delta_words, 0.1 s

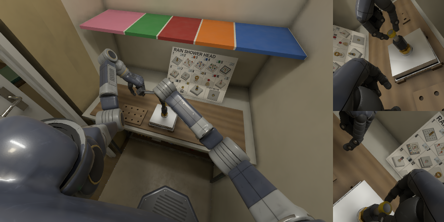R -14 529 452, 0 100 0, 5 0 100, 9, tips 15 31 124, 15 64 125, 7 45 63, -10 42 56, -22 42 51. L -161 533 529, 0 100 0, -100 0 8, 20, tips 15 -22 124, 15 -72 125, 6 -43 74, -10 -40 66, -21 -39 60. Camera 688, 0 80 61, 100 0 0

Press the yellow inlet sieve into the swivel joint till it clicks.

R down 1 close 9t501513496i502487496m500500500r500500500l500500500 L right 0 close 1t500501500i500500500m500500500r500500501l500500500
